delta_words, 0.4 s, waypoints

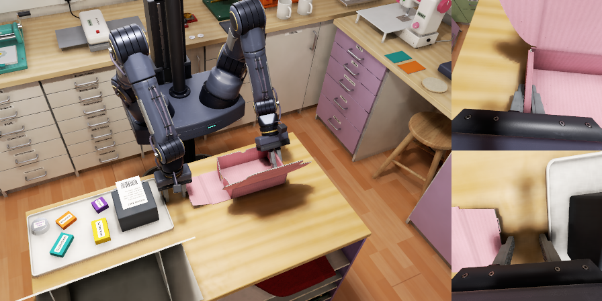R -145 1039 771, 0 100 0, -93 0 -36, 46. L 208 1027 893, 23 77 -59, -93 0 -37, 9. Base. Camera 1051, 2 73 69, 100 -2 0

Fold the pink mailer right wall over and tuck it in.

R right 21 up 16 away 8 tipaway 2 tipright 4 L right 1 down 9 near 3 tipnear 1 close 1 B500500500
